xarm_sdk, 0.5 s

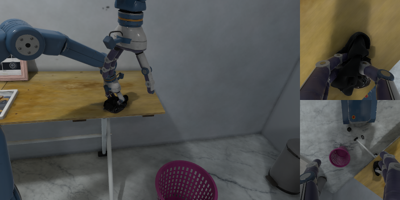R 495 -159 1066, 0 0 -100, 0 100 0, 126, tips 0 -75 146, 12 74 147, -12 74 147. L 744 84 767, 28 -2 -96, -8 -100 0, 3, tips 0 15 142, 12 -6 146, -12 -4 142. Camera 89 -451 1316, 75 40 -53, 52 -85 10
right.set_servo_cartesian([495.1, -159.5, 1066.1, -180.0, -0.1, 179.8])
right.set_gripper_position(850)
right.move_thumb(0.0, -74.9, 145.6)
right.move_index(11.5, 73.6, 146.7)
right.move_middle(-11.5, 73.6, 146.7)
left.set_servo_cartesian([744.1, 84.0, 766.8, -180.0, -16.1, -4.7])
left.set_gripper_position(22)
left.move_thumb(0.0, 15.3, 142.3)
left.move_index(11.5, -5.8, 145.7)
left.move_middle(-11.5, -4.5, 142.5)

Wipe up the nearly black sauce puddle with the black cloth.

right.set_servo_cartesian([495.8, -159.5, 1065.7, -180.0, 0.0, 179.8])
left.set_servo_cartesian([743.4, 83.9, 763.2, -180.0, -15.9, -4.8])
left.set_gripper_position(0)
left.move_thumb(0.0, -11.5, 127.4)
left.move_index(11.5, 20.4, 130.5)
left.move_middle(-11.5, 11.0, 133.9)
